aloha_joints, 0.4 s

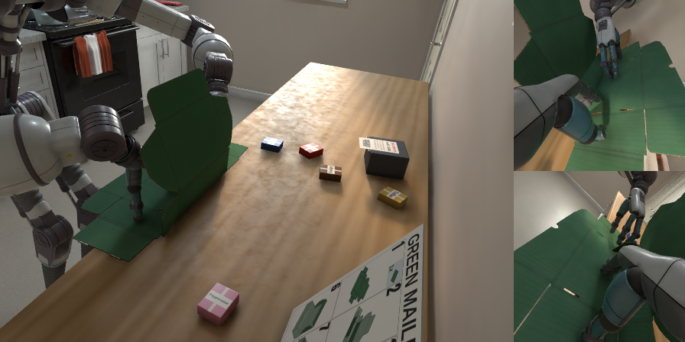R joints 56 52 -42 113 80 -65 -48, 616 -177 869, 18 0 -98, 7 100 2, 119, tips 21 -13 151, 30 129 154, 6 130 154. L joints 71 57 -65 117 72 -40 -10, 615 94 883, 10 -19 -98, -45 86 -21, 62, tips 21 -45 153, 33 -126 155, 5 -129 154. Torso joints 477. Base. Camera 1086 -780 1416, -29 80 -52, 92 38 7
[1.236, 0.987, -1.142, 2.047, 1.264, -0.706, -0.174, 0.52, 0.021, -0.045, 0.153, 0.033, -0.126, 0.155, 0.005, -0.129, 0.154, 0.979, 0.916, -0.729, 1.972, 1.399, -1.139, -0.841, 1.00, 0.021, -0.013, 0.151, 0.030, 0.129, 0.154, 0.006, 0.130, 0.154, 0.477, 0.000, 0.000, 0.000]

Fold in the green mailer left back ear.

[1.182, 0.934, -1.120, 2.137, 0.920, -0.775, 0.207, 0.54, 0.021, -0.046, 0.153, 0.033, -0.128, 0.154, 0.006, -0.134, 0.154, 0.972, 0.913, -0.731, 1.962, 1.400, -1.133, -0.848, 0.91, 0.023, -0.009, 0.152, 0.029, 0.130, 0.154, 0.006, 0.128, 0.155, 0.477, 0.000, 0.000, 0.000]
